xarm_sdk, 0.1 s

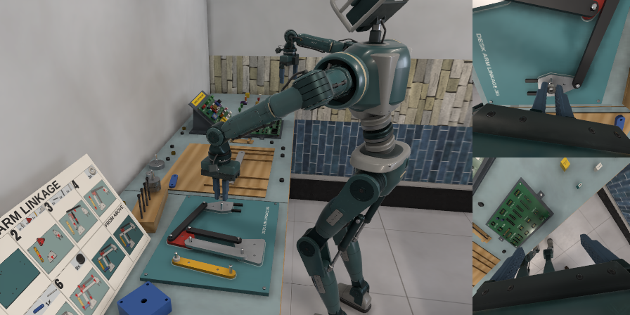R 537 -265 240, 0 0 -100, 0 -100 0, 110. L 222 603 69, 0 0 -100, 96 28 0, 16. Base. Camera -446 1317 652, 59 -69 -42, -77 -64 -1
right.set_servo_cartesian([537.3, -265.5, 240.5, -180.0, 0.0, 0.0])
right.set_gripper_position(850)
left.set_servo_cartesian([222.4, 602.9, 68.6, -179.9, -0.1, 106.5])
left.set_gripper_position(125)
base.move(0.0, 0.0, 0.0)

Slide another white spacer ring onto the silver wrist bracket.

left.set_servo_cartesian([222.6, 603.4, 64.1, -179.9, -0.1, 106.5])
left.set_gripper_position(78)
base.move(-0.1, -0.1, 0.0)
